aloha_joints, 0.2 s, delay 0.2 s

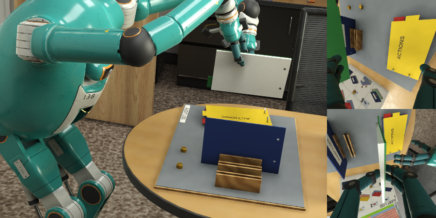R joints 122 37 -56 82 87 -84 -33, 578 83 1023, 25 40 -88, -31 90 32, 1, tips 0 -9 145, 12 9 146, -12 10 146. L joints 101 89 -68 102 -65 63 146, 554 241 905, 19 -46 -86, -33 80 -50, 126, tips 0 90 135, 12 -89 137, -12 -89 137. Torso joints 366. Base. Camera 971 -1397 1521, -36 84 -40, 91 42 6
[1.765, 1.550, -1.183, 1.781, -1.137, 1.096, 2.555, 1.00, 0.000, 0.090, 0.135, 0.012, -0.089, 0.137, -0.012, -0.089, 0.137, 2.123, 0.654, -0.978, 1.425, 1.524, -1.467, -0.582, 0.01, 0.000, -0.009, 0.145, 0.012, 0.009, 0.146, -0.012, 0.010, 0.146, 0.366, 0.000, 0.000, 0.000]

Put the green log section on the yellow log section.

[1.597, 1.667, -1.026, 1.789, -0.689, 0.838, 2.223, 1.00, 0.000, 0.091, 0.135, 0.012, -0.089, 0.137, -0.012, -0.089, 0.137, 2.060, 0.621, -0.935, 1.430, 1.536, -1.372, -0.578, 0.00, 0.000, 0.021, 0.125, 0.012, -0.017, 0.132, -0.012, -0.015, 0.132, 0.366, 0.000, 0.000, 0.000]
